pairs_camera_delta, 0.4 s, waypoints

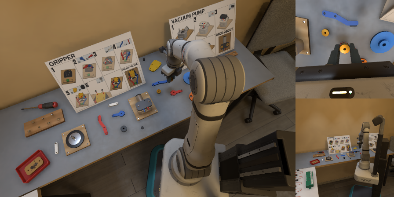R 123 -105 904, 3 47 88, 75 -59 29, 24. Base. Camera 1651, -3 -47 -88

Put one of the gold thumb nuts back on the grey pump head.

position x=-66 y=+49 z=-52 rotation rx=-1.2 ry=-13.5 rz=-25.8 grip=-9 | base forward=+0 left=+0 turn_left=+0.0
